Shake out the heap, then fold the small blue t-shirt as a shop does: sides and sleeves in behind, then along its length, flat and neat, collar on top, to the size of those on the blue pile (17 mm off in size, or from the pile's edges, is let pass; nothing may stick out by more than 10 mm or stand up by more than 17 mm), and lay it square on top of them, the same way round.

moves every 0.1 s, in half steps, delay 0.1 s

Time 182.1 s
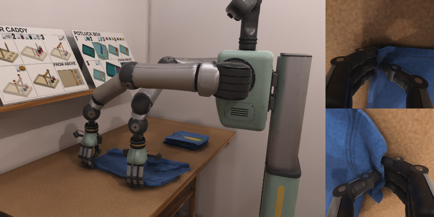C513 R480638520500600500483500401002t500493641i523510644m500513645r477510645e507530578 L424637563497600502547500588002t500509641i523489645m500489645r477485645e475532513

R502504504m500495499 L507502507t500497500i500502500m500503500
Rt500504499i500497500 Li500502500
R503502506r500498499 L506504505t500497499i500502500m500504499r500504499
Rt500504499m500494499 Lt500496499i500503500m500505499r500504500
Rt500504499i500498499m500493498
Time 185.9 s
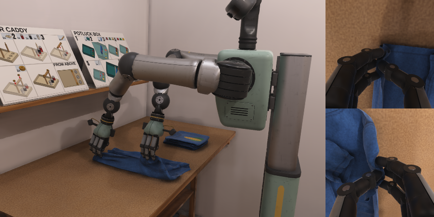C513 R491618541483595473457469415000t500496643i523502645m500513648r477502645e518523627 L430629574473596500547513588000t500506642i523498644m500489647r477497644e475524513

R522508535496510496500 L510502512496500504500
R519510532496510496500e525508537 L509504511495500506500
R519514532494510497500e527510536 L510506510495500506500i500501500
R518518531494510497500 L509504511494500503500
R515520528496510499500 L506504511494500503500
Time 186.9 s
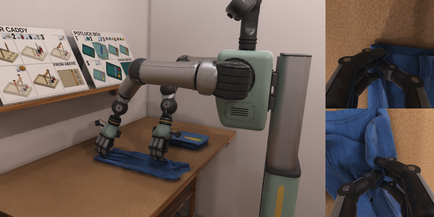C513 R499627557482593467442463427000t500496643i523501644m500513648r477501644e531531646 L433632580467594492545524586000t500506642i523498644m500489647r477498644e482530525

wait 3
R503498497
hold
L501498496
hold
L501498496
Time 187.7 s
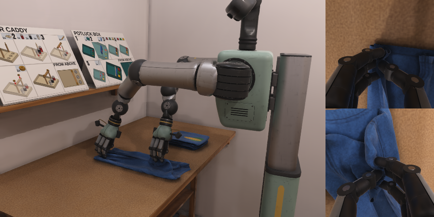C513 R499628557482593467442463428000t500496643i523501644m500513648r477501644e531532647 L433633580466594492546524586000t500506642i523498644m500489647r477498644e482530525

hold
hold
hold
R501502499 L501500499499500499500
R501508499 L504502501497500497500
R501510499 L506504503498500496500
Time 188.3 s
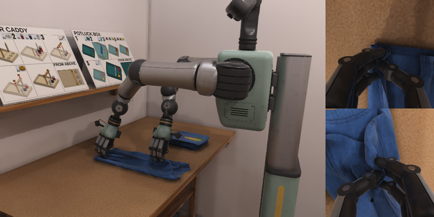C513 R499628557482593467442463428000t500496643i523501644m500513648r477501644e531532647 L433633580467594492546524586000t500506642i523498644m500489647r477498644e482530525

R503508497 L504504504498498496500
R503508497 L501504501498498496500
R501508499 L504504501498500496500
R501504499
hold
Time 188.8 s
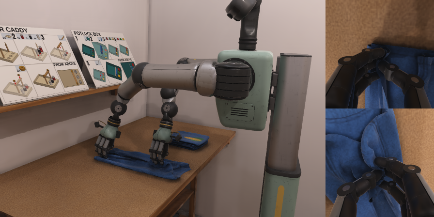C513 R499631557482593467442463428000t500496643i523501644m500513648r477501644e531534647 L434634581471595490546524586000t500506642i523498644m500489647r477498644e485533529

L501498499
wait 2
L503498497
hold
R501500496
R500500494
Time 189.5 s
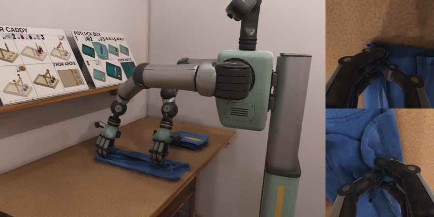C513 R500631557482593467442463428000t500496643i523501644m500513648r477501644e532534647 L434634582471595489546524586000t500506642i523498644m500489647r477498644e486534529

hold
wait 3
Rt500507497i500501500r500500501 Lt500494498i500499500
R503498500t500502499i500503501m500491497r500503501 Lt500498500i500496501m500506498r500497501
R504496501t500494501i500509502m500497498r500509502 L503498500t500505502i500492502m500501499r500492502
R503496503t500494502i500507503m500495499r500507502 L504496501t500506502
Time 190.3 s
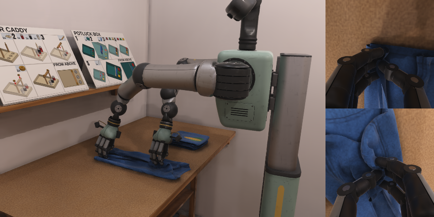C513 R499631557482593467442463428000t500495643i523502644m500513648r477502645e531534646 L434634582471595489546524586000t500506643i523497644m500489648r477497645e486534529

R503496503t500491502i500508502m500499498r500508501 L506496503t500510502i500491502m500497499r500491502
R501496501i500503501m500498499r500503501 L504496501t500505502i500497501m500499500r500497501
R501496501t500492501i500505500m500503499r500505500 L504496498t500505500i500495500m500496500r500496500
R503496503t500498500i500502500m500501500r500502500 L504496498t500501500i500498500m500499500r500498500
R504496501t500497500i500505500m500504500r500505500 L504496501t500504500i500495500m500496500r500495500
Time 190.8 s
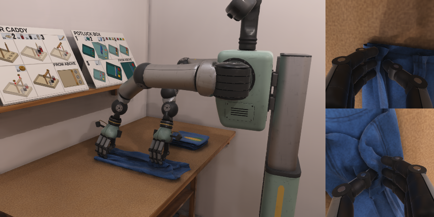C513 R500630558482593467442463428009t500485645i523511647m500511646r477511647e532534647 L435634583471595489546524586010t500515645i523488646m500487647r477488647e486534530

R504496501t500500499i500502500m500502500r500502500 L504496501t500501500i500499500m500499500r500498500
R503496503t500496500i500505500m500505500r500505500 L504496501t500504500i500496500m500496500r500496500
R503496503t500499500i500501500m500502500r500501500 L504498501t500501500i500499500m500499500r500499500
R503496503t500496500i500504500m500504500r500504500 L506498500t500505500i500496500m500496500r500496500
R503494503t500499500i500501500m500502500r500501500 L506494500t500502500i500499500m500499500r500499500
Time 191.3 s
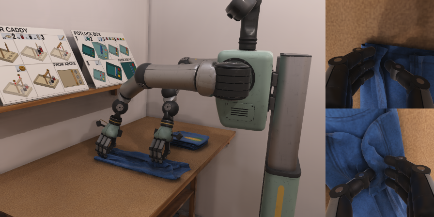C513 R501630559482593467442463428015t500483645i523516647m500516646r477516647e533533649 L435634584471595490546524586016t500517645i523484646m500484647r477484647e487534531

R504480504504500498500t500495500i500505500m500505500r500505500 L504478501506500497500t500504500i500496500m500496500r500496500
R504464504510500495500t500499500i500501500m500501500r500501500 L504462501511500494500t500501500i500499500m500499500r500499500
R506452505511498494500t500496500i500504500m500504500r500504500 L503452494515498492500t500504500i500496500m500495500r500496500
R510446507511496494500t500499500i500501500m500501500r500501500e491446489 L505452489517500491500t500501500i500499500m500499500r500499500
R519448518511494497500t500495500i500504500m500504500r500505500e501446496 L508456480515500492500t500504500i500496500m500496500r500496500
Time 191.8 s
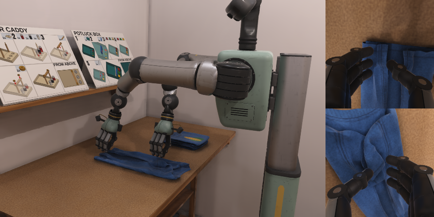C513 R502622562485595472441469425023t500479645i523520647m500520647r477520647e532527647 L436626585475597497546514587024t500522645i523480647m500480647r477480647e482528525

R528454529511492497500t500499500i500501500m500501500r500501500 L513462468512500493500t500501500i500499500m500499500r500499500
R535460533510492495500t500496500i500504500m500504500r500504500 L517470453510500493500t500504500i500496500m500496500r500496500
R535464533508494497500t500494500i500506500m500506500r500506500 L517476447511500494500t500506500i500494500m500494500r500494500
R531472526507496498500 L515484451508500494500
R523482519504496498500 L510490463506500497500
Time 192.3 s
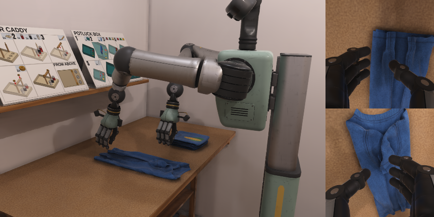C513 R509611569489597480445477420032t500475645i523524647m500524647r477524647e536515650 L439618576480598508547503588032t500525645i523476647m500476647r477476647e472519504

R513490512 L505496480
L503498494
R503500500
hold
hold
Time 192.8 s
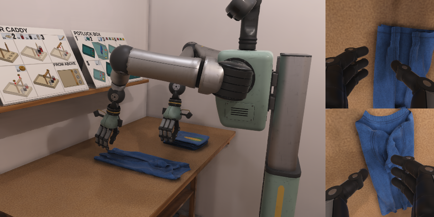C513 R512609572490598481447479418039t500471645i523527647m500528647r477528647e539513652 L441617571481598510547500588039t500529645i523472647m500472647r477472647e470518497

hold
R487502485506502497500t500501500i500499500m500499500r500499500
R472506471511504494500t500502500i500498500m500498500r500498500
R460512457514506491500t500503500m500499500r500499500e428492422
R453518451515508490500t500506498i500497499m500497499r500497499e425494408
R454524449517508488500t500503500i500497500m500497500r500497500
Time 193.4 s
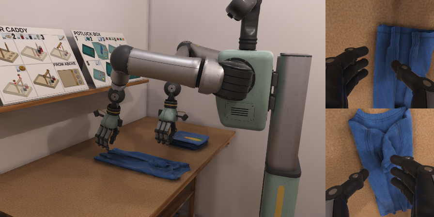C513 R507611567494599488444486419037t500472645i523526647m500526647r477527647e529512642 L441617571481598510547500588039t500529645i523472647m500472647r477472647e470518497

R460528452518508487500t500502500i500499500m500499500r500499500
R466530460517508488500t500505499i500497500m500498500r500498500
R472532466518506490500t500502500m500498500r500498500e457510405
R476534472518508490500t500504500i500495500m500496500r500495500e466506408
R481534479515508490500t500504500i500495500m500496500e475514419
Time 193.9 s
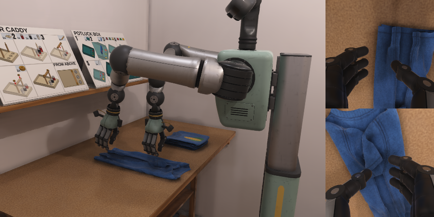C513 R496619556505600504437507422029t500477644i523523646m500524646r477524646e513514615 L440617571481598510547500588039t500529645i523472647m500472647r477472647e470517497

R490536488515506490500t500503500m500496500r500495500e481516430
R496538493514506491500t500501500i500499500m500499500r500499500e484522438
R501540496t500504499i500498499m500498499r500498499e490528464
R503540500t500500501i500499500m500499500r500499500
R506536503t500501500m500500501
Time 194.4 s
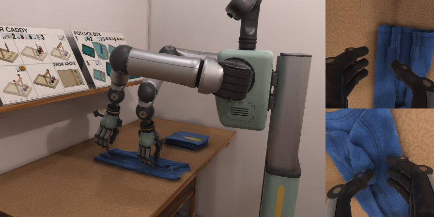C513 R493629552515598516434522428021t500481644i523518646m500519646r477519646e508519597 L440617571481598510547500588039t500529645i523472647m500472647r477472647e470517497

R503526503t500504499i500497500m500498500r500497500
R501514501t500510497i500495499m500494499r500494499
Rt500510496i500495498m500494498
Rt500506498i500496499m500496499
Rt500501500i500498500
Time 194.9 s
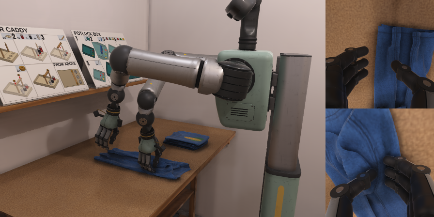C513 R493636553514598516434521428012t500486643i523514646m500516646r477515646e508523597 L440617571481598510547500588039t500529645i523472647m500472647r477472647e470518497

Rt500498502i500500501m500500501r500500501
Rt500497502m500501501
hold
R503498503t500498501
hold
Rt500498501
hold
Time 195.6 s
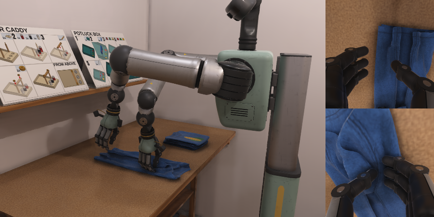C513 R493636553514598516434521428009t500487644i523513646m500514646r477514646e508523597 L440617571481598510547500588039t500529645i523472647m500472647r477472647e470518497

Rr500501500
Rt500498501i500501501
R504498501t500496501i500503501m500502501r500503500
R507498504499500501500t500495500i500504500m500503500r500503500
R507498507497500503500t500492500i500508500m500507500r500507500
R507500507497500503500t500497500i500503500m500502500r500502500
R509500505497500503500t500495500i500505500m500504500r500504500
R509498505497500503500
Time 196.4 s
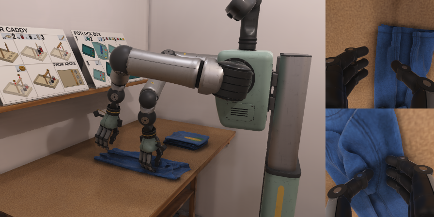C513 R494635554513598514434519427022t500480645i523519646m500519646r477519646e508523600 L440617571481598510547500588039t500529645i523472647m500472647r477472647e470518497

R509498505497500503500t500494500i500507500m500506500r500507500
R507498507497500503500t500497500i500504500m500504500r500503500
R509498508497500503500t500495500i500507500m500505500r500505500
R509500508497500503500t500497500i500504500m500502500r500502500
R510500507t500494500i500507500m500505500r500505500
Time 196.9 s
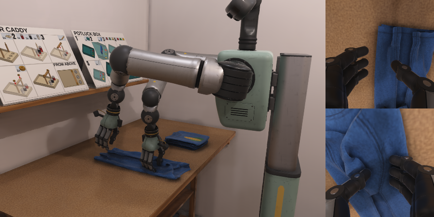C513 R496635556510599512433515427032t500475645i523525646m500525646r477524646e509522605 L440617571481598510547500588039t500529645i523472647m500472647r477472647e470518497

R507500507497500503500t500496500i500504500m500502500r500503500
R507498507t500494500i500507500m500506500r500506500
R507498507499500501500t500497500i500504500m500503500r500503500
R507500507t500494500i500506500m500507500r500505500
R507500507t500496500i500503500m500503500r500502500
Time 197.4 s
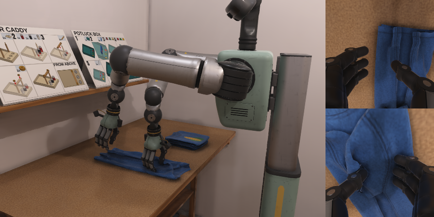C513 R497635557508599510433512427044t500469645i523533646m500531646r477531647e510522608 L440617571481598510547500588039t500529645i523472647m500472647r477472647e470518497

R509500505t500494500i500506500m500506500r500505500
R507500504499500501500t500496500i500503501m500503500r500503500
R507498507t500494500i500505500m500506500r500507500
R507498507t500496500i500503500m500504500r500504500
R507498507t500494500i500505500m500507500r500507500
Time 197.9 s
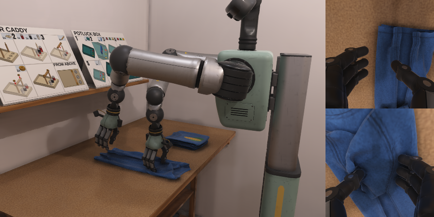C513 R499635559507599509433511427057t500463645i523540647m500538646r477537647e511522611 L440617571481598510547500588039t500529645i523472647m500472647r477472647e470518497

R509500505t500496500i500502500m500504500r500502500
R509500505t500494500i500505500m500506500r500504500
R507500507t500496500i500502500m500503500r500502500
R507498507499500501500t500494500i500505500m500506500r500505500
R507498507t500496500i500502500m500503500r500503500
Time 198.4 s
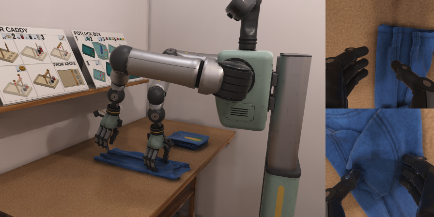C513 R500635560507599509433511427070t500457645i523546646m500545646r477543647e511522613 L440617571481598510547500588039t500529645i523472647m500472647r477472647e470518497

R507498507t500494500i500505500m500506500r500506500
R509498505t500496500i500502500m500501500r500503500
R507498504t500494500i500504500m500503500r500505500
R506498503t500497500i500502500m500501500r500502500e500492500
R506498503t500494500i500505500m500504500r500504500
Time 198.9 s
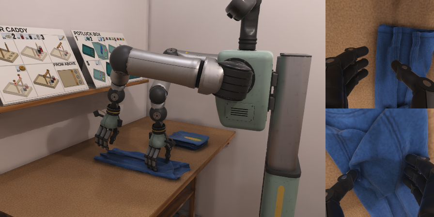C513 R501635562506599508433510426083t500450645i523552646m500551646r477550647e512521615 L440617571481598510547500588039t500529645i523472647m500472647r477472647e470518497

Rt500492500i500508500m500507500r500507500
Rt500489500i500509500m500509500r500509500
Rt500488500i500511500m500510500r500511500
Rt500489500i500509500m500510500r500511500
Rt500491500i500505500
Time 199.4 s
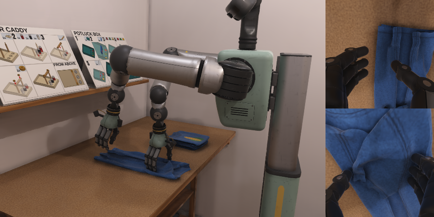C513 R502635563507599508433510427103t500439645i523563647m500560647r477560647e512520615 L440617571481598510547500588039t500529645i523472647m500472647r477472647e470517497

Rt500495500i500502500
Rt500498500
R501500499
hold
Ri500499500
hold
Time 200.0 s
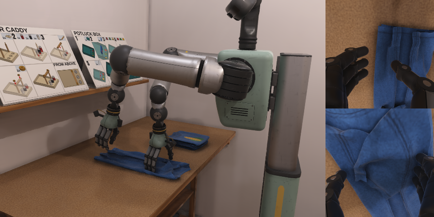C513 R502635562506599508433510427118t500431645i523567647m500567647r477567647e512520615 L440617571481598510547500588039t500529645i523472647m500472647r477472647e470517497

hold
R501482499t500501500 L497496492500492497500
R501462499t500505501i500498500m500498500r500499500 L492494485501484496500
R503450500499498501500t500501500i500499500m500499500 L489492479503476494500
R504448501499494501500t500504500i500496500m500496500r500496500 L489492473503472491500
R499450504496482502500i500495500m500495500r500496500 L491492475503474491500
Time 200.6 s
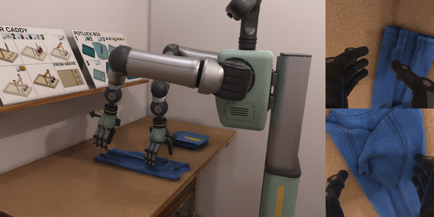C513 R502627562506600507434509426115t500433645i523566647m500566647r477566647e513516617 L438616568484598509534497594039t500529645i523472647m500472647r477472647e470518495

R495460509496472502500t500505500i500494500m500494500r500495500 L492494476503478494500
R490466510494468503500t500507500i500496500m500496500r500496500 L495494479503480494500
R486468515493466504500t500509500i500495500m500495500r500495500 L496496477503480494500
R482472522493466504500t500508500i500495500m500495500r500493500e522470526 L498496479503480494500
R475476526494466503500t500507500i500494500m500494500r500491500 L499496480503478494500
